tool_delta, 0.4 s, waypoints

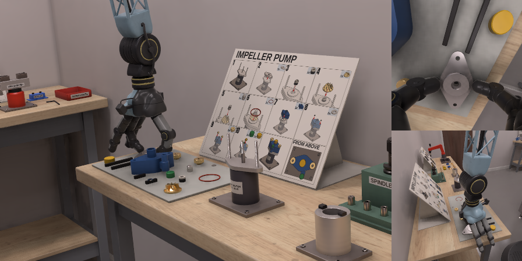R -160 469 1682, 0 100 0, -76 0 65, 51, tips 0 -39 161, 30 115 164, 0 36 163, -30 113 166. Base. Camera 1334, -2 24 97, 100 8 0

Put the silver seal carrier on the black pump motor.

R500500494500500500481t500504499i500497502m500495498r500500499
